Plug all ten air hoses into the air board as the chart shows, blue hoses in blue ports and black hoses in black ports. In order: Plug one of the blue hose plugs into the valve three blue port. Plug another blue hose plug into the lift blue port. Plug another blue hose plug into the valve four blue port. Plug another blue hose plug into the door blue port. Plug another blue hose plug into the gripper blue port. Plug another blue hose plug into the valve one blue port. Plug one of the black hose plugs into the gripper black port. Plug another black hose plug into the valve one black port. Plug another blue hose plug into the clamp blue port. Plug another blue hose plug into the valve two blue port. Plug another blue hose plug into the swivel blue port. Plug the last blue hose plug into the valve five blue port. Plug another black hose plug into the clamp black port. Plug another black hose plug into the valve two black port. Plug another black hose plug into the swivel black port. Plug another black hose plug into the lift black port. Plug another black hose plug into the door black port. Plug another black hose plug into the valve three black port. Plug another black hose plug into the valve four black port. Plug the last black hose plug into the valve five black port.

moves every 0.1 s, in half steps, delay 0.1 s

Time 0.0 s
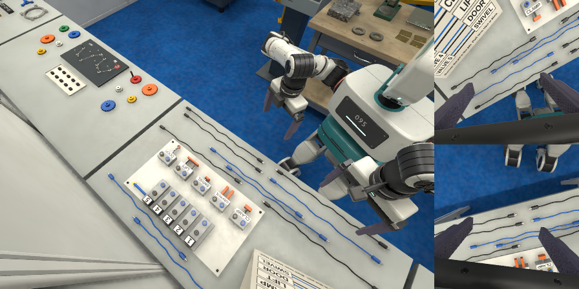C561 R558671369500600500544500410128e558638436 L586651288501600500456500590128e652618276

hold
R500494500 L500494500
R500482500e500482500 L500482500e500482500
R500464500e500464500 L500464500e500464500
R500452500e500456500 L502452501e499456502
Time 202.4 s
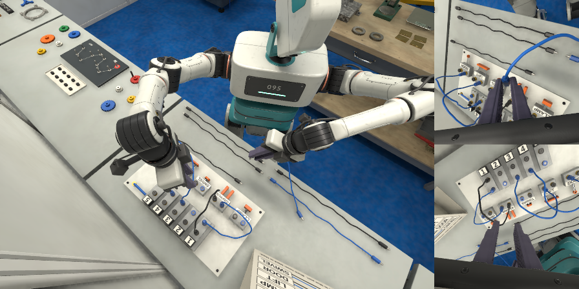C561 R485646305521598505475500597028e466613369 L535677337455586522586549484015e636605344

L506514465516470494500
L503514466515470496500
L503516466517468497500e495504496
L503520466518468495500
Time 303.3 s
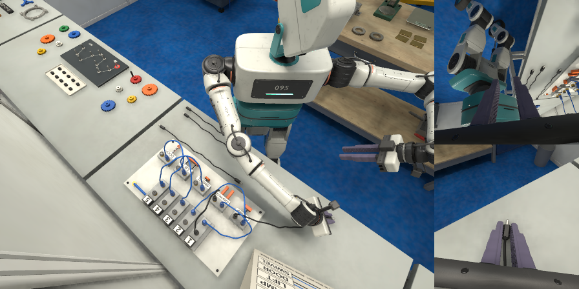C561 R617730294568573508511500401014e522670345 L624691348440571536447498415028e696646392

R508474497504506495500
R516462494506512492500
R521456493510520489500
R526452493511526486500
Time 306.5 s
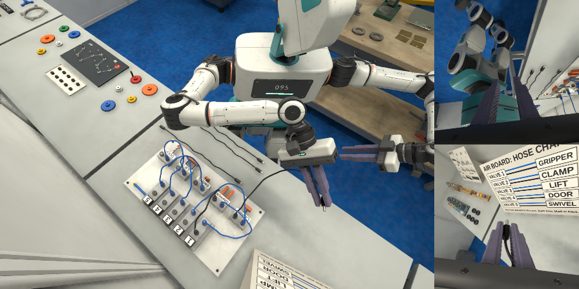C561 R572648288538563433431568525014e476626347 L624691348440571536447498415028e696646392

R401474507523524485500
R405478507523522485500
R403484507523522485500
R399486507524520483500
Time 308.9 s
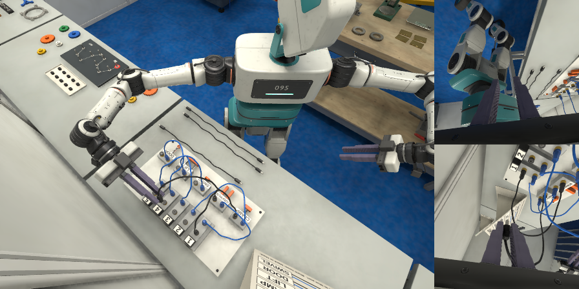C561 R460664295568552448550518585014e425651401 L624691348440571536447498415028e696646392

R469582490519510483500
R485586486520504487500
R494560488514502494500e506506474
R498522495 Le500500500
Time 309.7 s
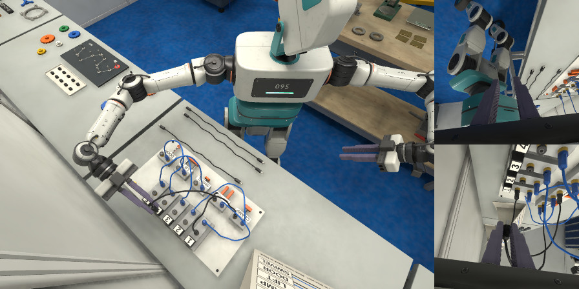C561 R454683293571551451557499582014e426654398 L624692348440571536447498416028e696645392

Re499494497
Re499494497
Re499488497
Re499490497
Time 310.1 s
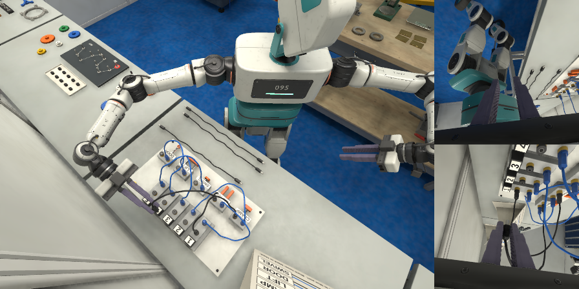C561 R454682293571551451557499582014e426655398 L624691348440571536447498415028e696646392

Re501490498
R500502500e502504496 L500500500e500496500
R510534494507492503500
R525572485515484505500
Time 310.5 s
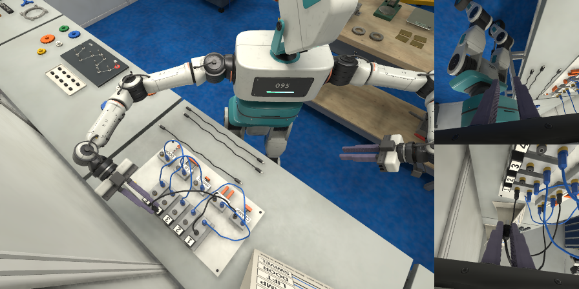C561 R454685293572552454555497583014e427656395 L624691348440571536447498416028e696646392

R537584483514478511500
R548584488510474516500
R554572493505472518500
R557562497500472518500
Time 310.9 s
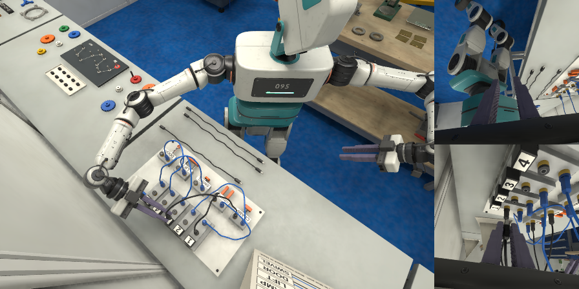C561 R463701290573561471541494591014e432661384 L624691348440571536447498415028e696646392

R547548499497476514500
R533534500497482510500
R518522500497490505500
R507514499
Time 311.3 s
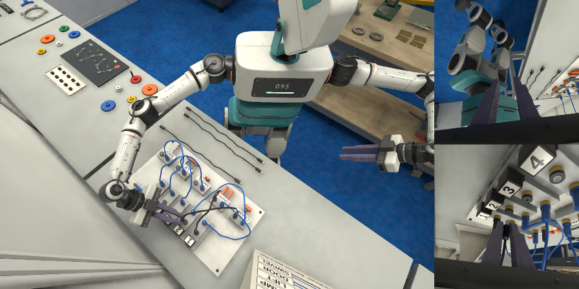C561 R472711290571568482525499597014e436663376 L624691348440571536447498415028e696646392

R502508501
hold
hold
hold
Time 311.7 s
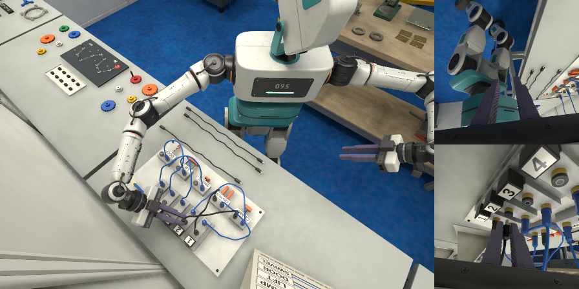C561 R473712290571568482525500597014e437664376 L624691348440571536447498415028e696646392

R498500499
R498502499
R500506500
R499508502
R499508502
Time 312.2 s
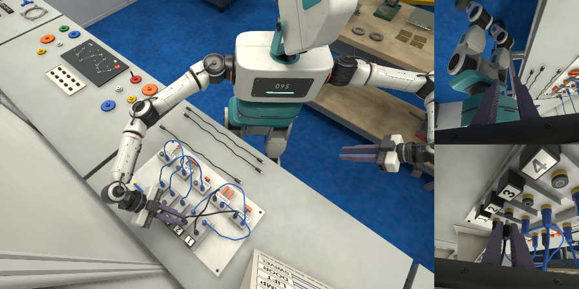C561 R473713290571568482525500597014e437664376 L624691348440571536447498415028e696646392

R499508502
R499506502
R500504500
R500504500
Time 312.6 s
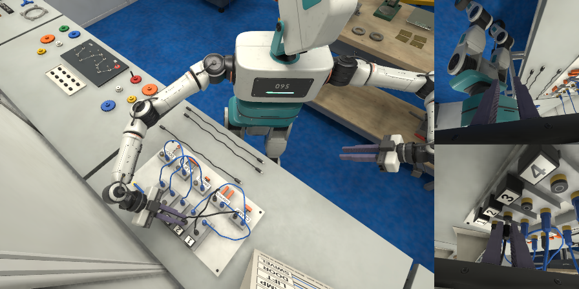C561 R472715290571568482525500597014e437665376 L624691348440571536447498415028e696646392

R500506500
hold
R498504499501500503500
R498506499
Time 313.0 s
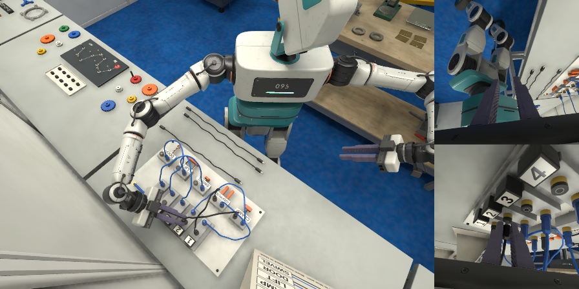C561 R472715290571568482525499597014e437665376 L624691348440571536447498415028e696646392

R498506499
R498508499
hold
hold
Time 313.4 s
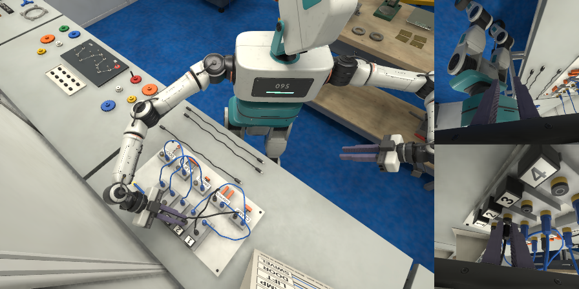C561 R473716290571568482525499597014e437665376 L624691348440571536447498415028e696646392

hold
R498508499
R498512499
R498512499
R498510499
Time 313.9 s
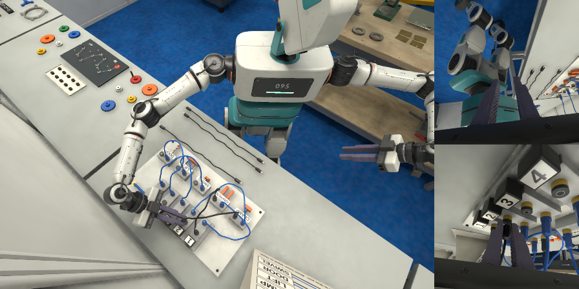C561 R473717290571568482525499597014e437666376 L624691348440571536447498415028e696646392

R498512499
R498514499
R498516499
R498518499
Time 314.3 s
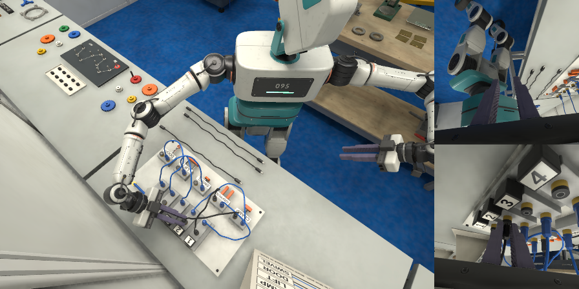C561 R472717290571568482525500597014e437666376 L624691348440571536447498416028e696646392

R497520501
R497520501
R497522501
R497522501
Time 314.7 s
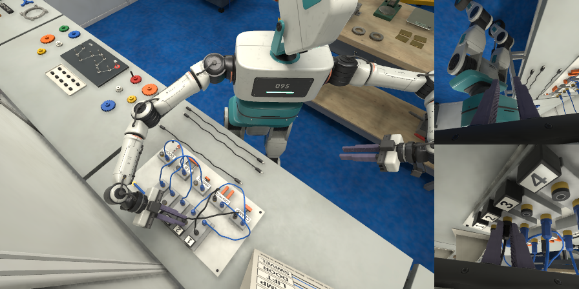C561 R472718290572568482525500597014e437666376 L624691348440571536447498415028e696646392

R498520499
R498522499
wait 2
R497514501
R497506501
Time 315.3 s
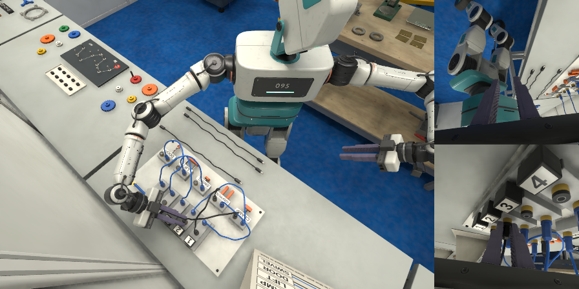C561 R472718290572567482525500597014e438667376 L624691348440571536447498416028e696646392

R497500501
R498494499
hold
hold
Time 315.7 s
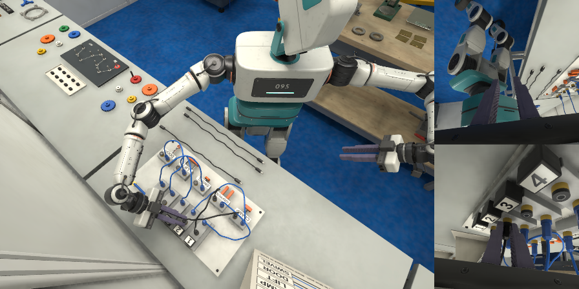C561 R473718290570569483525499597014e437666376 L624691348440571536447498415028e696646392

R500500500
hold
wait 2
R499500502500500500514
R499500502500500500513
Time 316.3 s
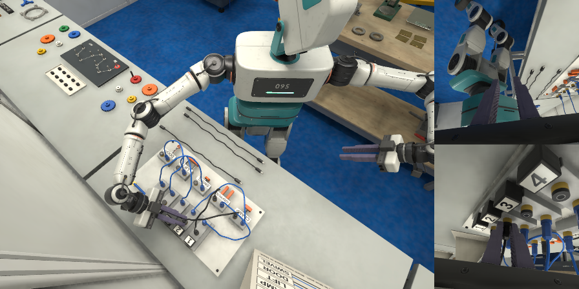C561 R473718290570569482525499597014e437666376 L624691348440571536447498415028e696646392

hold
hold
hold
hold
hold
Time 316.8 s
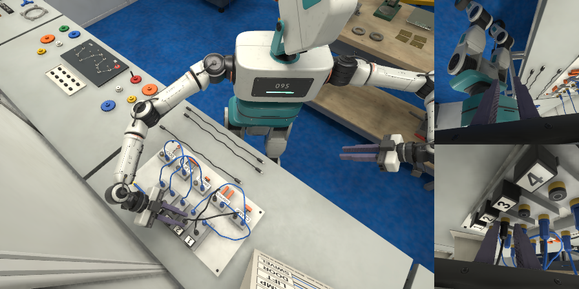C561 R473718291571569483524499597026e437666376 L624691348440571536447498416028e696646392

hold
R494494495 L493500497500496500500
R491484496 L486500491500492500500
R480472499 L473496487499486497500
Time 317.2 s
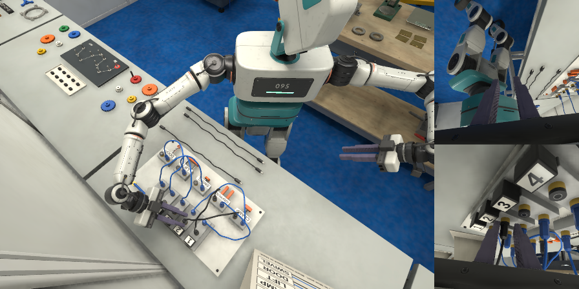C561 R473718291571569484524499597026e437666376 L623691348440571536448498415028e696646392

R477468507 L459494484499480497500
R477458511497494505500 L446496478499474497500
R479450516499488511500 L441498476499470497500
R487442518498484517500 L434498477498470499500
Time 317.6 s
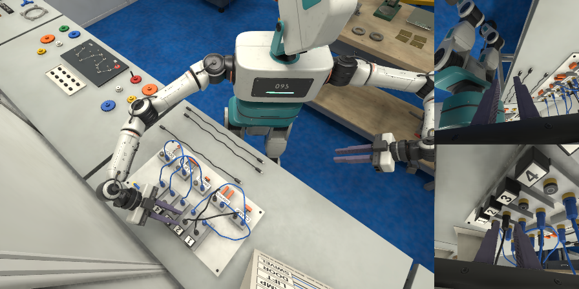C561 R468710292570570483523500597027e436663377 L615690344436573526461499408028e696645391

R497438521496480522500 L429498477498470499500
R503436521497476525500 L425500477499468502500
R504438520499474526500 L421500475499468502500
R508436520497474525500 L416502477499468502500e485486466
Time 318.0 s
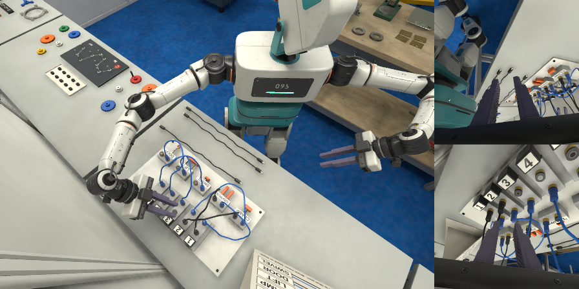C561 R466697296560580491508505600027e435655376 L599690339433573511483499401028e694645388

R510434520497476525500 L408502478500468504500
R512432521497476525500 L409504481499470506500
R514432518496474527500 L414508480499470506500
R519436516496474527500e516450481 L417510482500470504500
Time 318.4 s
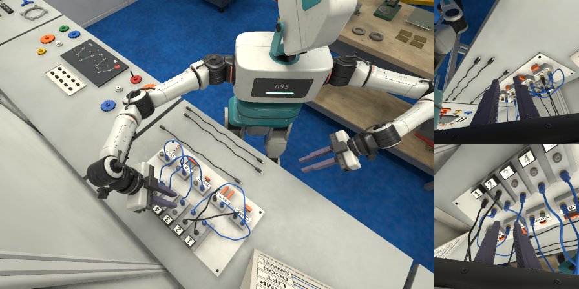C561 R468682301544590498488508599027e437648372 L580691334431572495506499400028e690642378

R523440513497476525500e515440487 L418508487499472506500
R521442512495478524500e518438491 L422506487499476506500
R522442515495478524500e521442494 L434506486500480504500
R523440516493476523500e521440497 L454504489498486504500
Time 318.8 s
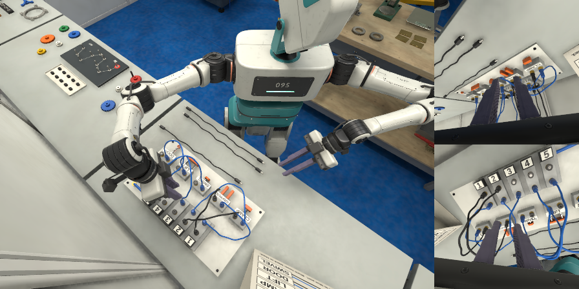C561 R473668304524597501468507595027e441636369 L562693331431569481526500404028e680636365

R527440518493476523500e520438501 L472502493498492504500
R527438518493476523500e523436502 L487502498
R526436515493476523500e528434507
R524442514491480522500e528436511
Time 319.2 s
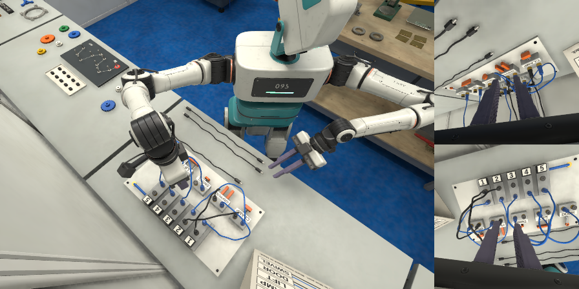C561 R478655308506600499450504587027e446622369 L554693329431568476533500406028e674635359

R522450510493482519500e524442514
R516464508494486513500
R510478503497492507500e514476507
R504490500498496504500
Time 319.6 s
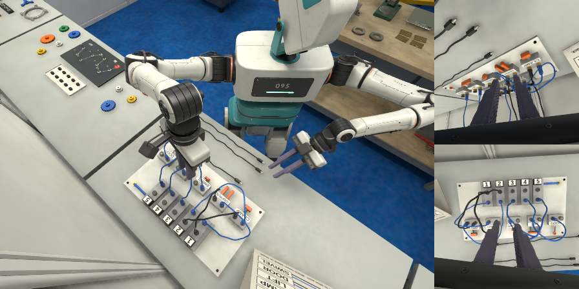C561 R483644310492599493439501579027e451610372 L554693329431568476533500406028e674635359

hold
R500500500
hold
hold
hold
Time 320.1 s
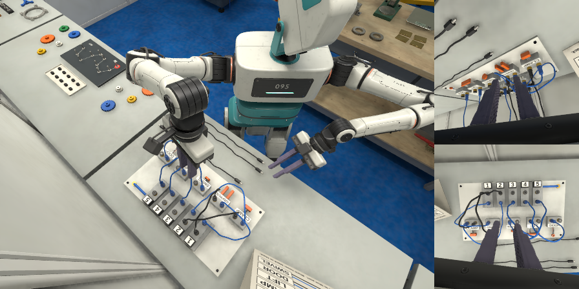C561 R483643310491599492437500578027e452608372 L554693329431568476533500406028e674635359

B500500498
B500500492
B500500483
B500500474
R497500501 B500500465
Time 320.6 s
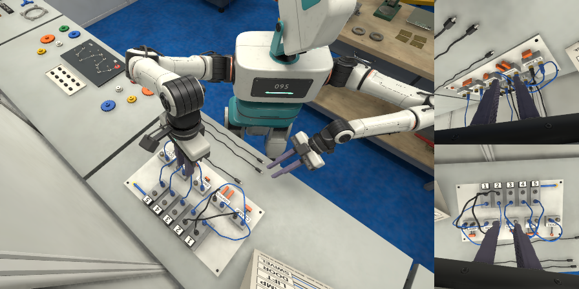C561 R479643313490599492440500580027e449608378 L551693329430568478530500405028e671635354

L498500499 B500500457
B500500449
R499500502 B500500443
L499500502 B500500437
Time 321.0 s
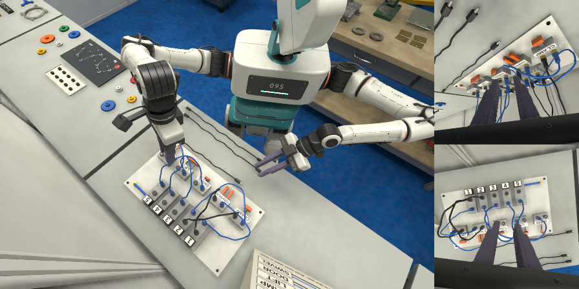C561 R463643326489599494452501588027e443608396 L537693332427568488516500401028e658635338

R499500502 B500500432
B500500427
B500500424
B500500421
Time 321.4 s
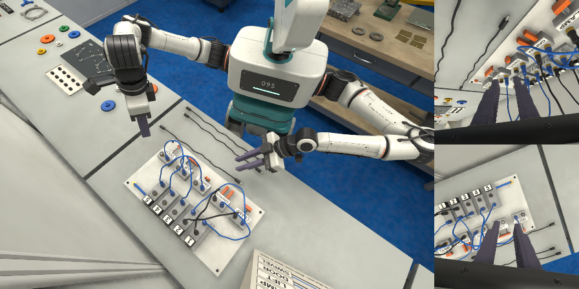C561 R444643350488599496472501596027e438608423 L516693339427568504494500400028e635635318

L500500500 B500500420
B500500420
B500500421
L500500500 B500500423
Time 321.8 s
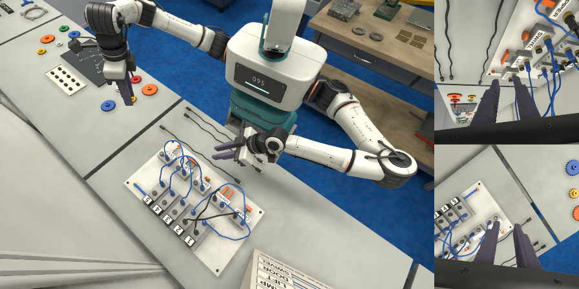C561 R428643381488599499496501600027e441609453 L496693353430568522470500405028e606635304

B500500426
B500500430
B500500435
B500500440
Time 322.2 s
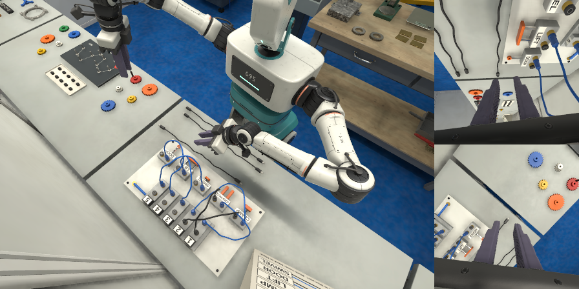C561 R421643409488599501516501599027e447609473 L482693368436568536451500413028e584635298

B500500446
B500500454
B500500462
R499500497 L501500498 B500500470
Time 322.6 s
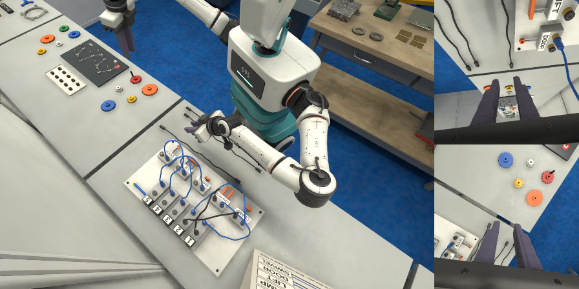C561 R420643433488599503533501594027e456609492 L473693382443568546437500422028e562635296

B500500478
L501500498 B500500487
R501500498 L501500498
hold
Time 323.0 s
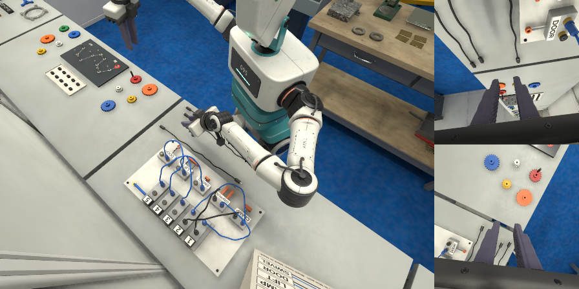C561 R421643443488599504540501592027e461608499 L470693388446568550432500427028e553635296

hold
hold
Re503510495 L493504505
L484510510
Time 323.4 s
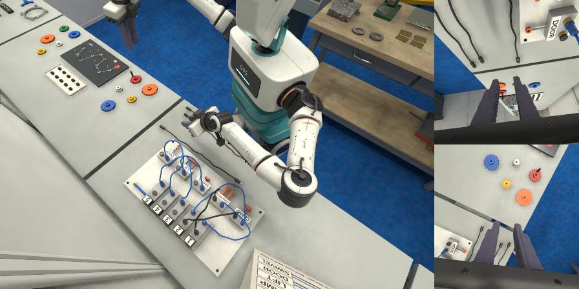C561 R421643442488599504539501592027e461608499 L470693388446568550432500427028e553635296

L469516518502498501500
L454522526501496503500
L447532532501496503500
L442538536501496503500
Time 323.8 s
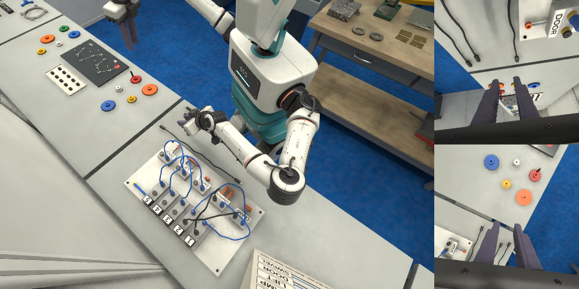C561 R421642442488599504539501592027e461610498 L464697392445567550433500426028e545638299

L440542536503496504500e437530534
L440544533503494504500
L441548529501494503500
L440552528501494503500
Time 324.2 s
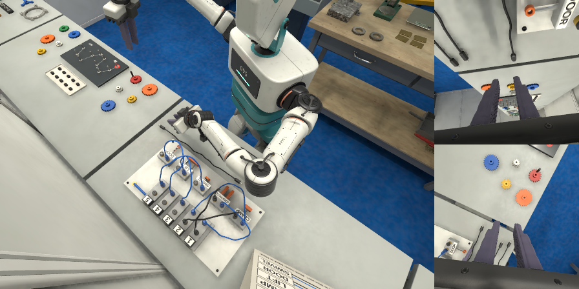C561 R421642442488599505539501592027e461609498 L451706400443566549435500424028e531645306

L442552523503496504500
L449550518503496504500
L463544509
L477536502e489522514
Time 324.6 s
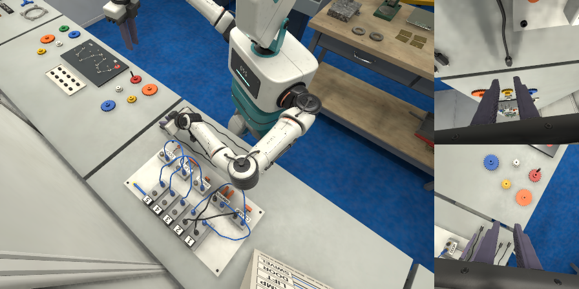C561 R421643442488599505540500592027e461609498 L437719406440564548438500422028e521657316

L489524499
L497514501
L500506500500498500500
hold
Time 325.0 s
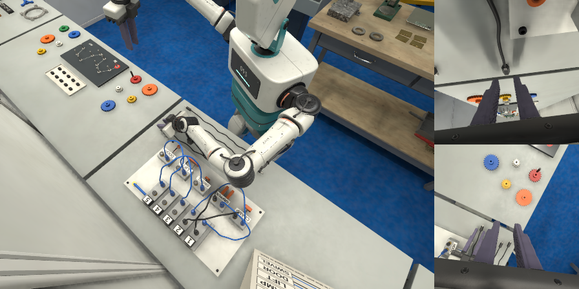C561 R421643442488599504540501592027e461609498 L435724406440564547438500421028e520659317

hold
hold
L498504499
L497508501
L495514502
